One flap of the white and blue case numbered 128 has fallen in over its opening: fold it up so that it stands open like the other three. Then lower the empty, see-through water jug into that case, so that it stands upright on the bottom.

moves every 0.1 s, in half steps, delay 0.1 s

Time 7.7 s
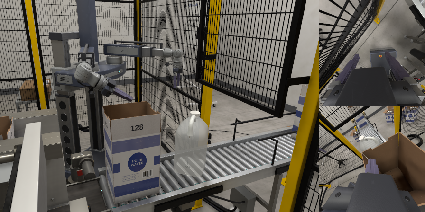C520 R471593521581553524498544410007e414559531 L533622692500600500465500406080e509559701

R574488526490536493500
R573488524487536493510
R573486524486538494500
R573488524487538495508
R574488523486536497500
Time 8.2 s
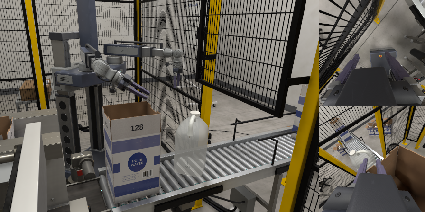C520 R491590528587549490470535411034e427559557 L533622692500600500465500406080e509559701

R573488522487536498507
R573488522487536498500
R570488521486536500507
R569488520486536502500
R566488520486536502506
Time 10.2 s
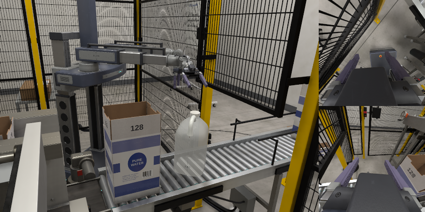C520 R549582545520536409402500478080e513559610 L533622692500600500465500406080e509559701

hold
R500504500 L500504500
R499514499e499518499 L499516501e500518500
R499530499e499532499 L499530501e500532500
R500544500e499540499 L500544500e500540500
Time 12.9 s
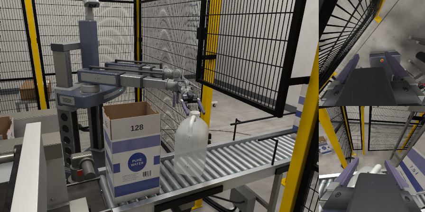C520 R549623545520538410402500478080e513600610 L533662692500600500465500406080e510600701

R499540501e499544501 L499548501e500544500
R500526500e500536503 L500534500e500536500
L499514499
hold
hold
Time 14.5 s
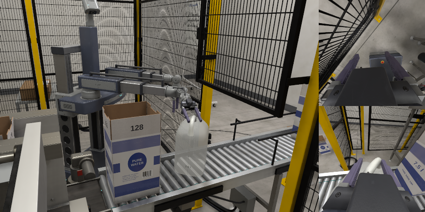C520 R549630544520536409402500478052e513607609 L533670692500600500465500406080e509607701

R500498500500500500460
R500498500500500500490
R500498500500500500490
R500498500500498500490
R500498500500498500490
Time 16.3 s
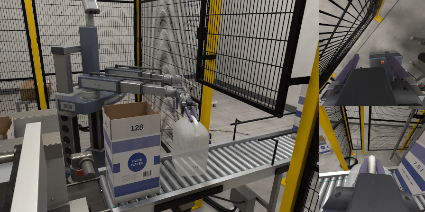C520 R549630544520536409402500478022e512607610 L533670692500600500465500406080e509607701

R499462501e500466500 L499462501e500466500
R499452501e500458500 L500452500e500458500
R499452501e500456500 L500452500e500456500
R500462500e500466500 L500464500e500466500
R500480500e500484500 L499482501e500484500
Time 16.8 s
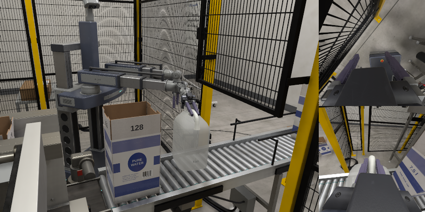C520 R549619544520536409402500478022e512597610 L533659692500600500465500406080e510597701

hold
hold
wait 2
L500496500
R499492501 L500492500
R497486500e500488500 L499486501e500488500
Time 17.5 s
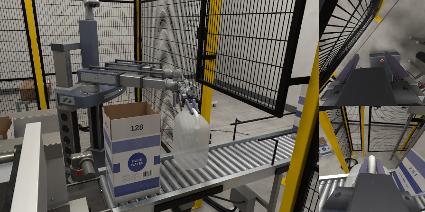C520 R549619544520536409402500478022e512596610 L533659692500600500465500406080e510596701

R499478501e500482500 L497478500e499482501
R499472501e500474500 L497472500e500474500
R499466501e500468500 L499466501e500468500
R499460501e500462500 L499460501e500462500
R499452501e500458500 L500454500e500458500
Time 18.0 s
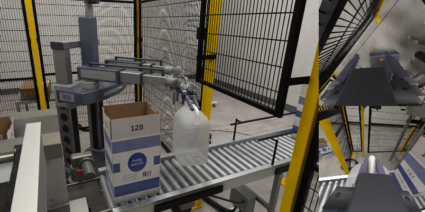C520 R549611544520536409402500478022e512588610 L533651692500600500465500406080e509588701

R499446501e499456501 L500448500e500456500
R499442501e499456501 L499442501e500456500
R499440501e500456503 L499438501e500456500
R499444501e499456501 L499438501e500456500
R499448501e500456500 L500442500e500456500
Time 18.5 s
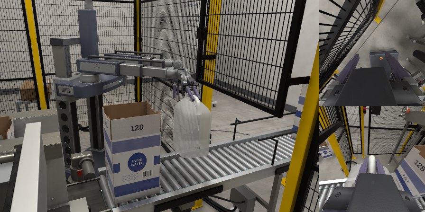C520 R549598544521534408402500478022e512578610 L533640692500600500465500406080e509578701

R499448501e500456500 L500440500e500456500
R497448500e500456500 L499442501e500456500
R497446500e500456500 L497438500e499456501
R499446501e500456500 L497438500e500456500
R499448501e500456500 L499438501e500456500
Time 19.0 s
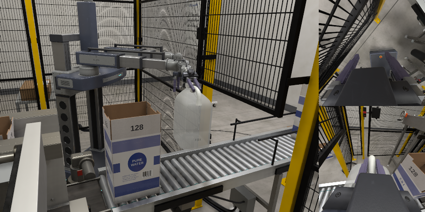C520 R549585544521534408402500478022e512563610 L533626692500600500465500406080e509563701

R499446501e500456500 L499438501e500456500
R499446501e500456500 L500438500e500456500
R499450501e500456500 L500442500e500456500
R499450501e500456500 L499440501e500456500
R497446500e500456500 L499440501e499456501
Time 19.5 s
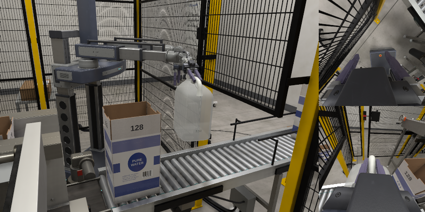C520 R549572544520534408402500478022e512551610 L533614692500600500465500406080e509551701

R499446501e500456500 L499438501e500456500
R499446501e500456500 L499438501e500456500
R499450501e500456500 L499442501e500456500
R499448501e500456500 L497440500e500456500
R499448501e500456500 L499440499e500456500
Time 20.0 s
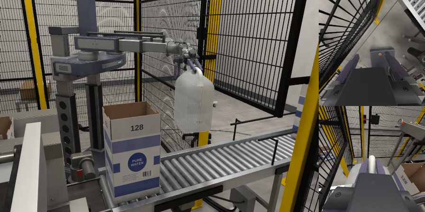C520 R549561544521534408402500478022e512541610 L533602692500600500465500406080e509541701

R499448501e500456500 L500440500e500456500
R499448501e500456500 L499440501e500456500
R497446500e500456500 L499438501e499456501
R497446500e500456500 L499440501e500456500
R499446501e500456500 L499438501e500456500
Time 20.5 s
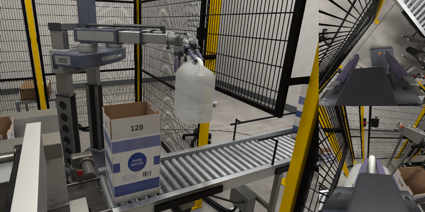C520 R549547544520534408402500478022e512526610 L533589692500600500465500406080e510526701

R499448501e500456500 L499440501e500456500
R499450501e500456500 L499442501e500456500
R499448501e500456500 L499440501e500456500
R499446501e500456500 L497440500e500456500
R499446501e500456500 L497440500e500456500
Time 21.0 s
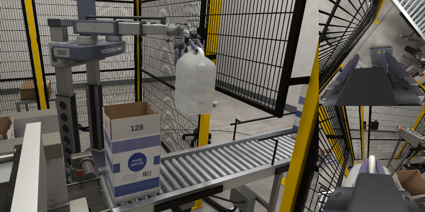C520 R549536544520534408402500478022e512516610 L533577692500600500465500406080e509516701

R499448501e500456500 L500442500e500456500
R499448501e500456500 L500442500e500456500
R499452501e500456500 L499446501e500456500
R497458500e500456497 L499450501e499456501
R497464500e500460497 L499458501e500460500
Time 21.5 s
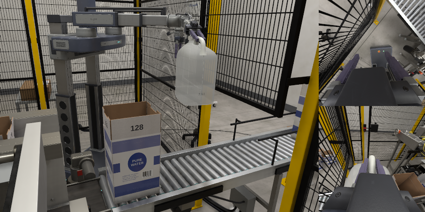C520 R549523544520535409402500478022e512501610 L533564692500600500465500406080e510501701

R499472501e500472500 L497470500e500472500
R499480501e500484500 L497482500e500484500
R499488501e500492500 L499488501e500492500
hold
R499496501
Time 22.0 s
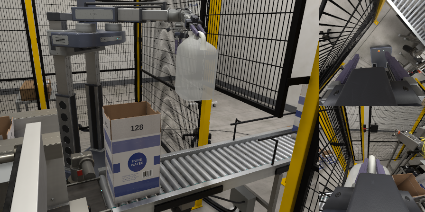C520 R549519544520536409402500478022e512496610 L533559692500600500465500406080e509496701

hold
hold
R485498495500506500500
R468498487500512500500
R447496476500522500500
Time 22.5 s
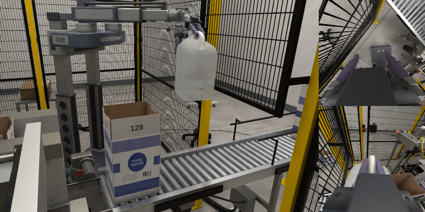C520 R547519543518536408402500481022e512496609 L533559692500600500465500406080e509496701

R430498470500528500500
R420498466501534499500
R416498464501536499500
R417498463500536500500
R419498464500536500500
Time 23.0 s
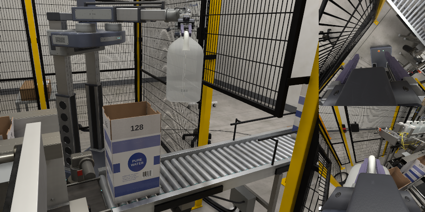C520 R528519534492536407400500509022e510496603 L533559692500600500465500406080e509496701

R417498463500536500500
R419498464500534500500
R416498464500536500500
R417498466500536500500
R417498466501536499500
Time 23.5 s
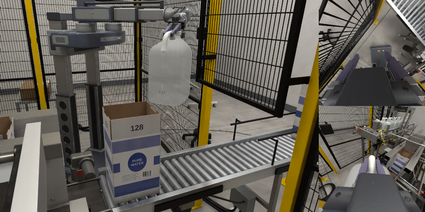C520 R506519524462535415409500541022e508496591 L533559692500600500465500406080e509496701

R417498466501534499500
R416498467500536500500
R417498466500536500500
R417498466500536500500
R417498466500534500500
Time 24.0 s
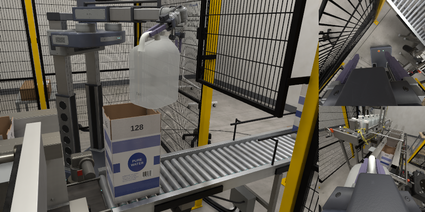C520 R482519513434535434429499571022e503496569 L533559692500600500465500406080e509496701

R419498467500534497500
R420500468500536497500 L499498501
R424498470501534499500
R429498471500532500500
R445498477500524500500
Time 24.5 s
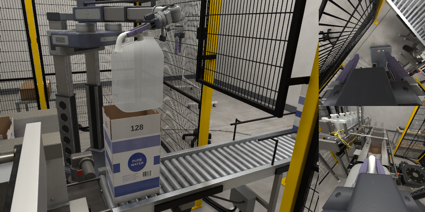C520 R463519505418536456452499588022e497496552 L533559692500600500465500406080e509496701

R462498486500516500500
R482498495500508500500
hold
R500498503499500499500
hold
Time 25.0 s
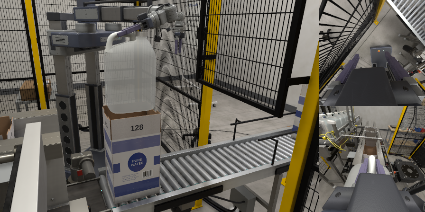C520 R456519502414536465462500593022e492496542 L533559692500600500465500406080e509496701

hold
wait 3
R501498504
hold
hold
hold
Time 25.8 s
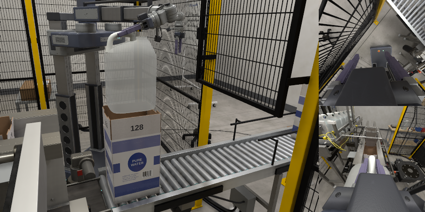C520 R456519502414536464462500592022e493496542 L533559692500600500465500406080e509496701

L499500501
R499506501e500508500 L499506501e500508500
R499516501e500518500 L499516501e500518500
R500526503e500528500 L499526501e500528500
R500532503e500536500 L500534503e500536500
R500540503e500542500 L500542503e500542500
R499548501e499544499 L500550503e500544500
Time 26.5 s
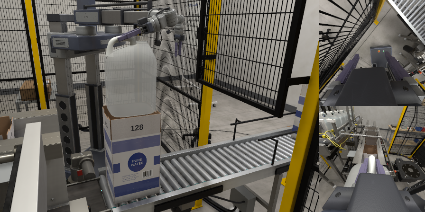C520 R456524502414536464462500592022e493502542 L533564692500600500465500406080e509502701

R499556501e496546498 L499556501e500546500
R499554501e497544500 L499556501e500544500
R500550503e499544501 L499556501e500544500
R500546503e500544500 L499554501e500544500
R500550503e499544501 L499558501e500544500
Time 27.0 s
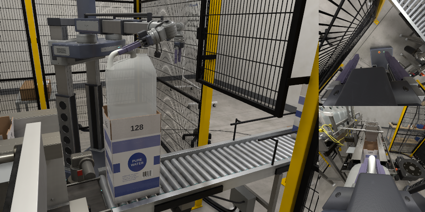C520 R456538502414537465462500592022e492514542 L533577692500600500465500406080e509514701

R500550503e499544501 L499558501e500544500
R500548503e500544500 L500556503e500544500
R500546503e500544500 L500556503e500544500
R499548501e500544500 L500556503e500544500
R499548501e497544500 L499556501e500544500
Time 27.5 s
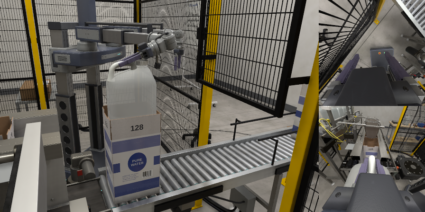C520 R456551502414537465462500592022e492529542 L533591692500600500465500406080e509529701

R497546503e499544501 L499556501e500544500
R500546503e500544500 L499554501e500544500
R500550503e500544500 L499558501e500544500
R500548503e500544500 L499556501e500544500
R499548501e500544500 L499556501e500544500
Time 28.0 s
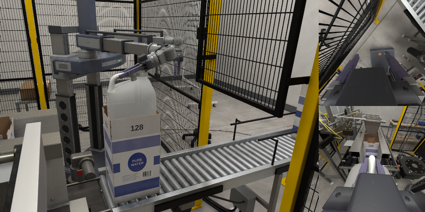C520 R456563502414537465462500592022e492539542 L533602692500600500465500406080e509539701

R499546501e500544500 L500556503e500544500
R500546503e500544500 L500554503e500544500
R500546503e500544500 L500554503e500544500
R500546503e500544500 L499554501e500544500
R499546501e500544500 L500554500e500544500
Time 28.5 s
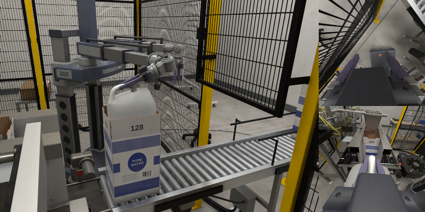C520 R456575502414537465462500592022e492552542 L533614692500600500465500406080e509552701

R499542501e500544500 L500550500e500544500
R499534501e503544500 L499542501e500544500
R500524503e501532501 L499530501e499532501
R500514503e500516500 L499514501e500516500
hold
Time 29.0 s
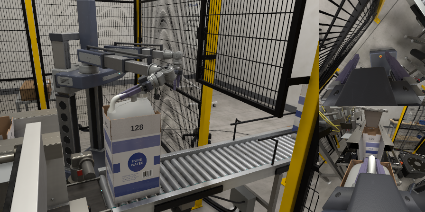C520 R456585502414535464462500592022e493563542 L533626692500600500465500406080e509563701

hold
L500498503
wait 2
R499508501502500496507
R500518503504500490500
R500534503508500482500
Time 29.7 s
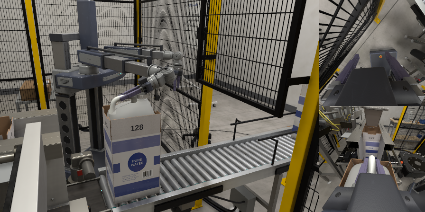C520 R456587502414537465462500592022e492563542 L533626692500600500465500406080e509563701

R500548503510500476500
R500560503512500469500
R503564503514500465500
R501562504514500465507
R501558504515500466500
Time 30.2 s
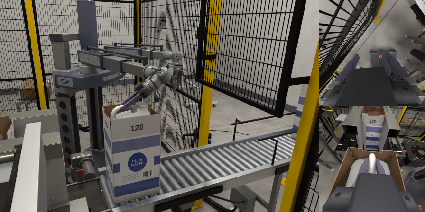C520 R456600502425558469462500592023e486563540 L533626692500600500465500406080e509563701

R503554503515500466500
R503550503514500465500
R503546503512500466500
R501540501512500466500
R503534500512500469500
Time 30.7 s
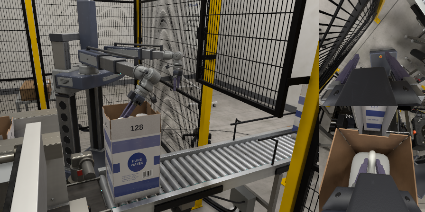C520 R457616502449584479462500592023e472563535 L533626692500600500465500406080e509563701

R501528501512500472500
R503518503508500479500
R500508503506500486500
R500502503
hold
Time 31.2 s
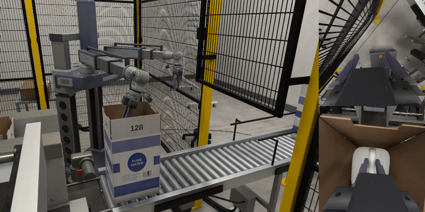C520 R458622503467593486462500593023e464563532 L533626692500600500465500406080e509563701

hold
R499498501 L499500501
R499506501e500512503 L499510501e500512500
R499522501e500526503 L499524501e500526500
R499534501e500538503 L501538501e500538500
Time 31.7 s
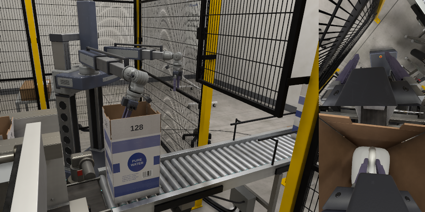C520 R458624503467593487462500593023e464564532 L533628692500600500465500406080e509564701

R500536500e501540501 L501538501e500540500
R500524500e501528501 L499526501e500528500
L499510501
hold
hold
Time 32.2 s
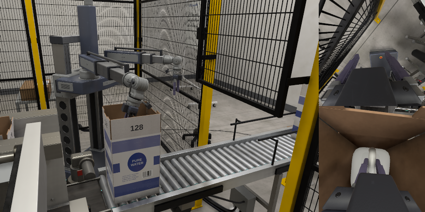C520 R458630502466593486462500593023e465572532 L533634692500600500465500406080e509572701

R500498503
hold
R500500503500500500526
hold
hold
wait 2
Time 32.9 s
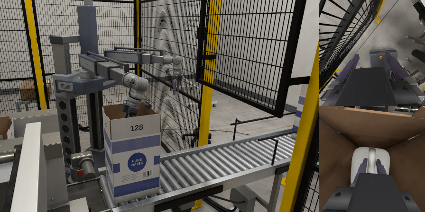C520 R458630503467593486462500593032e465572532 L533634692500600500465500406080e509572701

R499498501
hold
R500498500
hold
hold
hold
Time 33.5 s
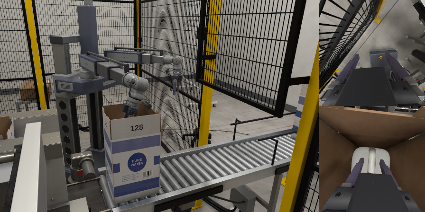C520 R458630502467593486462500593049e465572532 L533634692500600500465500406080e509572701

R500496503 L499496501
R500488503e499490501 L499488501e500490500
R499476501e499478501 L501476501e500478500
R500462500e497466500 L501464501e500466500
R500452500e501458501 L499452501e500458500
R499442501e504456504 L499442501e499456501
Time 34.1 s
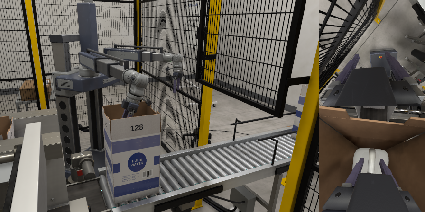C520 R458625502466593486462500593049e465568532 L533629692500600500465500406080e510568701

R499438501e504454504 L499438501e500454500
R500440503500500497500e503456503 L501438501e500456500
R501444501e500456503 L501442501e500456500
R501442501e500456500 L499440501e500456500
R499444501e500456500 L499442501e499456501
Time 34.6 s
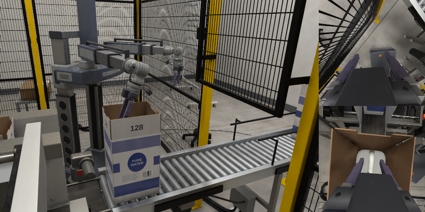C520 R458611502465593485462500593049e465552532 L533615692500600500465500406080e509552701

R499444501e500456500 L499440501e500456500
R499444501e500456500 L501442501e500456500
R501444501e501456499 L501442501e500456500
R500442503e501456501 L499440501e500456500
R499444501e500456500 L499442501e499456501
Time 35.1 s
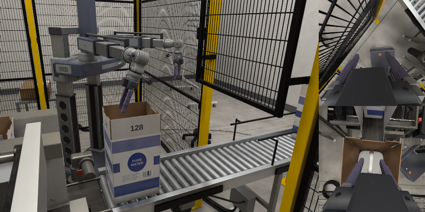C520 R458599503466593486462500593049e465542532 L533604692500600500465500406080e510542701

R499452501e496456498 L499450501e500456500
R500464500e494464497 L500462500e500464500
R500480500e497482497 L499480501e500482500
hold
hold
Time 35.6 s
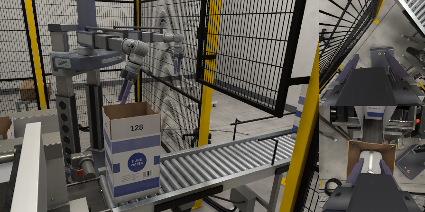C520 R458591502467593486462500593049e464532532 L533595692500600500465500406080e509532701

L501500501
hold
hold
hold
hold
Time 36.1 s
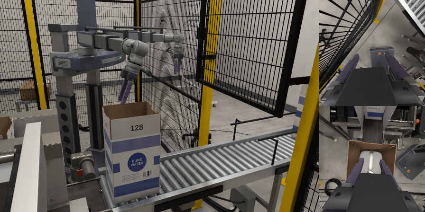C520 R458591502467593486462500593049e464533532 L533595692500600500465500406080e509533701

hold
hold
hold
hold
hold
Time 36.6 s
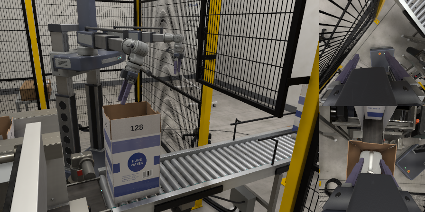C520 R458591502467593486462500593049e464533532 L533595692500600500465500406080e509533701

done
